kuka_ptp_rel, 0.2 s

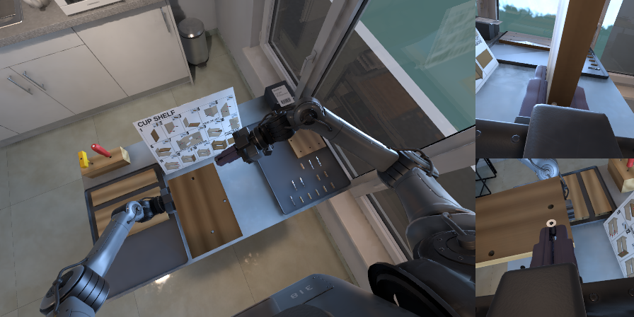R joints 22 42 -34 108 -60 10 37, 415 -54 364, 2 91 -42, 100 -4 -4, 6. L joints 34 24 -78 41 -36 72 4, 412 77 158, -1 -100 3, -100 1 -1, 20. Torso joints 658. Base. Camera 209 -21 963, 30 -13 -94, -40 -92 0

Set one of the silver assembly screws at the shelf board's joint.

R: PTP_REL {A1 1.72, A2 -4.62, A3 -2.41, A4 -0.99, A5 0.85, A6 -2.17, A7 -0.88}
R: GRIP(4.7)
L: GRIP(0.0)
